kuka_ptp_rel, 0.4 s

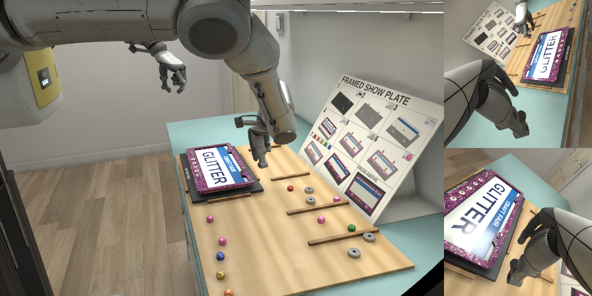R joints 86 37 -123 80 -11 22 89, 618 -24 79, -1 -1 -100, 6 100 -1, 19, tips 16 26 122, 17 75 124, 7 47 80, -11 44 71. L joints -20 96 2 137 83 -37 -2, 431 387 211, 0 0 -100, -71 71 0, 18, tips 16 -27 122, 17 -75 124, 7 -47 80, -11 -43 72. Torso joints 790. Base. Camera 364 -862 500, 17 91 -39, 98 -21 -7

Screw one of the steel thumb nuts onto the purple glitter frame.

R: PTP_REL {A1 0.18, A2 1.49, A3 -1.82, A4 1.58, A5 4.09, A6 -10.01, A7 8.41}
R: GRIP(18.7)
L: PTP_REL {A1 -0.02, A2 -0.01, A3 0.01, A4 -0.04, A5 0.06, A6 0.02, A7 -0.07}
L: GRIP(18.0)
